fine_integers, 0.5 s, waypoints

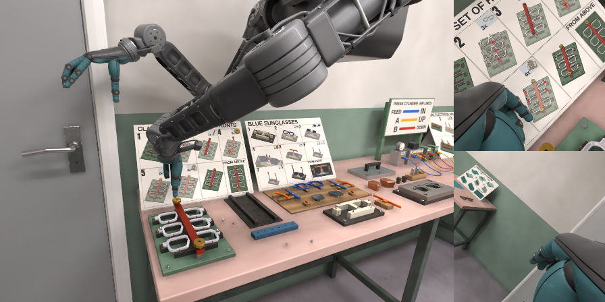R 603 -164 389, 34 2 -94, 91 25 33, 96, tips 15 -12 123, 21 106 124, 4 106 125, -13 107 122. L 401 -129 101, 0 0 -100, 24 97 0, 52, tips 15 -7 126, 21 -89 127, 5 -58 112, -10 -40 66. Base. Camera 537 586 422, -38 -88 -27, -92 39 3
60315,-16356,38918,17491,22690,3283,9600,1494,-1196,12309,2112,10564,12424,394,10618,12530,-1255,10668,12163,40071,-12929,10142,3856,31171,32,5198,1472,-659,12609,2111,-8916,12736,514,-5796,11246,-1002,-3991,6570,0,0,0

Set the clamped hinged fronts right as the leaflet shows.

60315,-16356,38921,17488,22688,3278,9600,1493,-1193,12310,2113,10562,12425,393,10616,12531,-1256,10666,12164,40067,-12934,10141,3859,31169,30,7116,1472,1185,12357,1548,-10544,12397,627,-4378,7541,-1001,-3997,6555,-7,0,0
